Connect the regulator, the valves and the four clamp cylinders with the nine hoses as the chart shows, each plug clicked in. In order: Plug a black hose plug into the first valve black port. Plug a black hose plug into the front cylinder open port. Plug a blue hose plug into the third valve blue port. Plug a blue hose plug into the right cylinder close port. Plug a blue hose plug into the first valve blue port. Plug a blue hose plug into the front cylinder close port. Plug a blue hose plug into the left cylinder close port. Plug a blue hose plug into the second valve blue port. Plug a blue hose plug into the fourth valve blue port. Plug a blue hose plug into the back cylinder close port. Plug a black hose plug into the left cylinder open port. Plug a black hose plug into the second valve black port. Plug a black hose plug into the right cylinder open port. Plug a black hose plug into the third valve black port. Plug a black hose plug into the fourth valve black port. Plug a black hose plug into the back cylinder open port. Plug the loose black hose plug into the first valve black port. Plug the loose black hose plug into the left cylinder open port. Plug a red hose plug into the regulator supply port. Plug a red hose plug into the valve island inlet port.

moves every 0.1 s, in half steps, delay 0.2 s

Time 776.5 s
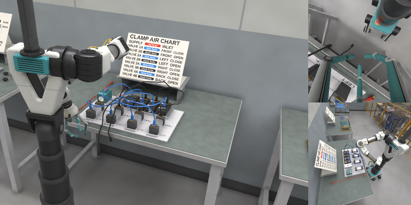C529 R414742590524595519406517531036t500476700i521512699m479512699e461630619

R550556475508462494500
R547554482506468495500
R543552493505478496500
R540550501
R535548508502494499500
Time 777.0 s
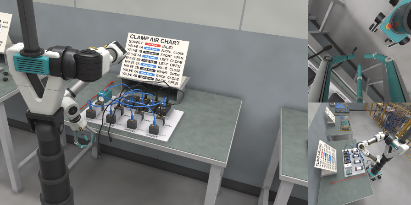C529 R425755586520593531402520503036t500476700i521512699m479512699e458636619

R532546510
R527538511
R522530511
R513516507
hold
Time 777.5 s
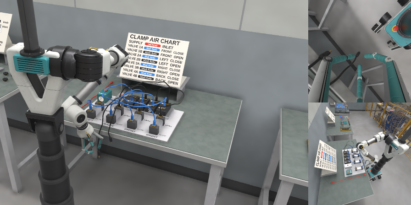C529 R432765588519592533402521499036t500476700i521512699m479512699e461640617

hold
hold
R500504503499500498500
R499510508499498496500t500502500i499499500m501499500
R501518514498498494500t500505499i495497499m505497499e500502500
R504522520497496493500t500502500i499499500m501499500e500504500
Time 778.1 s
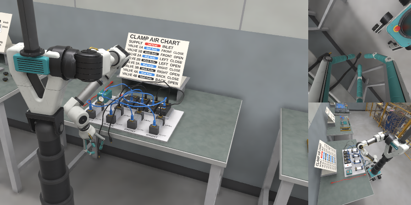C529 R434767589519592533402521499035t500476700i521512699m480512699e462641617

R503526523495496491500t500503499i497498499m503498499e503504500
R505526522494496492500t500501501i499500501m501499501e502504499
R504522517t500503499i497498499m503498499e506504498
R503518513497498497500t500509498i489494497m511494497e507506497
R502512509t500501500i499500500m501499500
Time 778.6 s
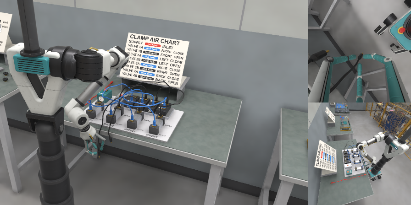C529 R435772593523592531404526496026t500480699i517510699m483510699e461642617

R501508507t500505499i494497499m506496499
Rt500496501i505503502m495503502
Rt500497501
hold
Ri501500500m500500501
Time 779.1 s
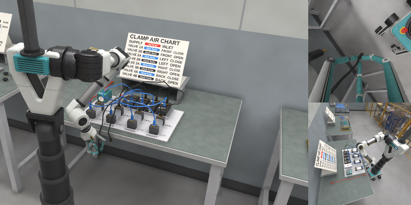C529 R436775595524592530404527495017t500484698i513508698m488507698e462643616

Rt500504498i494496498m506496498
Rt500502500i499499500m501499500
Rt500503501i498499501m503498501
Rt500502501i499499501m502499501
Rt500504500i497498500m504498500
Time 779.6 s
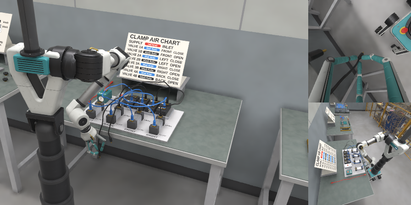C529 R436775595524592530404527495016t500484699i513507698m488507699e462643616

Rt500505500i496498500m505497500
Rt500505500
Rt500505500i497498500m504498500
Rt500506499i496498500m505497499
Rt500506499i496498500m506496499
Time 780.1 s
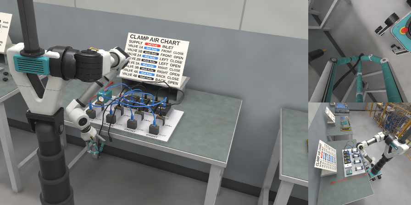C529 R436775595524592530404527495006t500490700i509505699m492504700e462643616

Rt500507499i501500500
Rm502498499
Rt500510496i490494496m511493495
Ri488493496m512491495
Rm512491495
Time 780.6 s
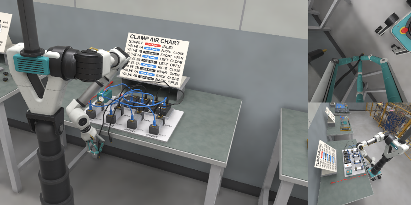C529 R436775595524592530404527495005t500492701i508505700m493506701e462643616

hold
Ri491496497
R495496494
R490494488
R481488477
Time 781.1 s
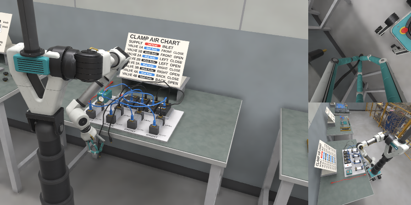C529 R436775595524592530404527495003t500492700i506502699m493505700e462643616

R471484467500502500500
R460472466501508502500
R450458471501518502500
R442442480501530504500
R440430487502540506500e500488503
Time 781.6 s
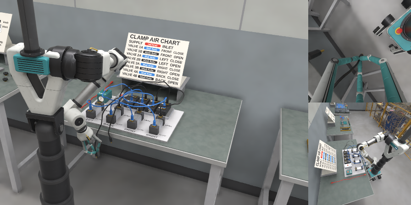C529 R431772590524592530404526497003t500492700i506502699m493505700e459644616

R435426493502544506500e503488503
R432426496502546506500
R429424498501546507500
R430420500502546509500
R437410505500542510500
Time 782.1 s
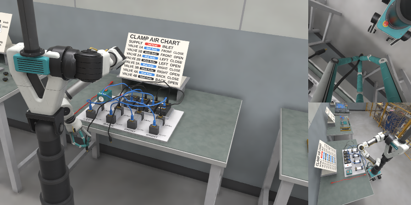C529 R419758587528593523406522525003t500492700i506502699m493505700e457643617

R446398510500538510500
R453388518499532511500
R456380522497528513500
R457376527496524514500e537434504
R459372528496524514500e540436501
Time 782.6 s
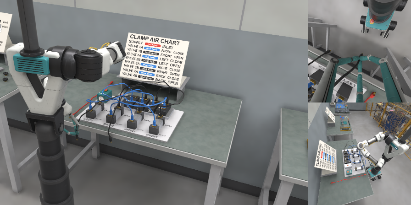C529 R407738589527595515415516550003t500492700i506502699m493505700e457636619

R460372527496524514500
R460372524497524513500
R467372526497524513500
R476372537499524511500
R491372549500526513500
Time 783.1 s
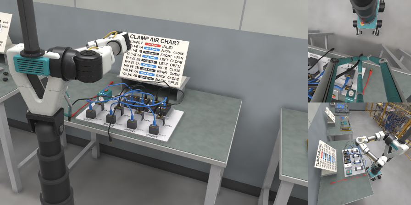C529 R399713594519598509423509564003t500492700i506502699m493505700e464622619

R506374555503526513500
R516376554503528513500
R520378553503528513500
R518378555503528513500
R517378559504528512500
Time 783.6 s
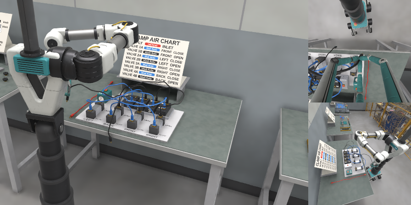C529 R397689603512599507435503576003t500492700i506502699m493505700e475609616

R519386562504528512500
R523398561503532510500
R532420562503536510500e550468467
R540440563502542509500
R547458565502544509500
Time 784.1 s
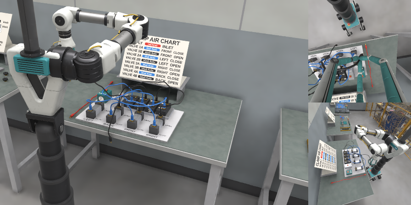C529 R402664617503600507454495589002t500492700i506502699m493505700e487599610

R552468564501546507500
R553472562501548507500
R553474560501548507500
R552476558501548507500
R551474559502548506500
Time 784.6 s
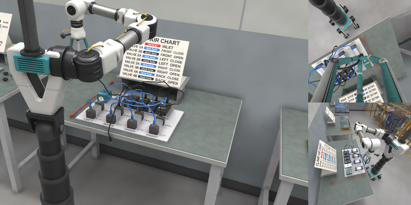C529 R412656630499600507485493599002t500492700i506502699m493505700e496596603

R551476559499548506500
R549480558499548506500
R548490553498548504500
R549498551498548504500
R549506548497548505500e520506484
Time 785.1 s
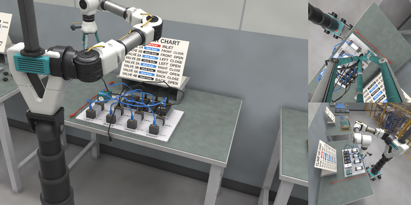C529 R423651643497600507519494598002t500492700i506502699m494505700e503596599

R549512545497548505500
R550514542497548505500
R551512538495548504500
R551512538495548504500
R553514540494548505500
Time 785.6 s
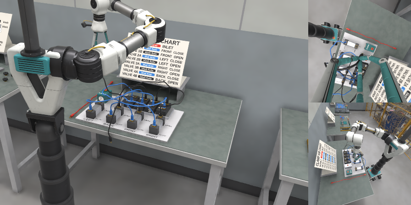C529 R434653652495600506551498586002t500492700i506502699m494505700e506598596

R552514543495548504500
R555514543495548504500
R545510536497540503500
R528506521
hold
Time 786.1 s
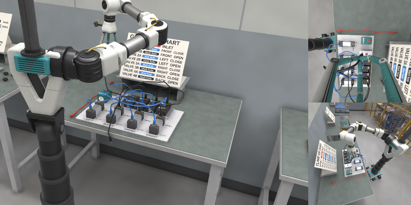C529 R444656660494600503575503566002t500492700i506502699m494505700e509600594

R500498500500502500500
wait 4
R496496498
R494496499
hold
hold
